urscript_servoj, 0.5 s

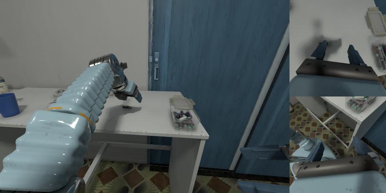R joints -15 -41 -4 111 13 77 131, 256 -214 953, 47 61 -63, 81 -58 4, 94. L joints 92 -32 82 74 30 66 157, 543 110 1000, 67 -21 -71, -29 -96 0, 69. Torso joints 256. Camera 64 7 1198, 93 8 -36, 9 -100 0
servoj([-0.2682, -0.7189, -0.0703, 1.9366, 0.2185, 1.3423, 2.2915]) # right
rq_move(0) # right
servoj([1.5972, -0.5599, 1.4363, 1.2829, 0.5186, 1.1486, 2.7325]) # left
rq_move(68) # left
set_torso([0.256])

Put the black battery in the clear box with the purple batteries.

servoj([1.6737, -0.5713, 1.4032, 1.2707, 0.5147, 1.1299, 2.7609]) # left
rq_move(60) # left
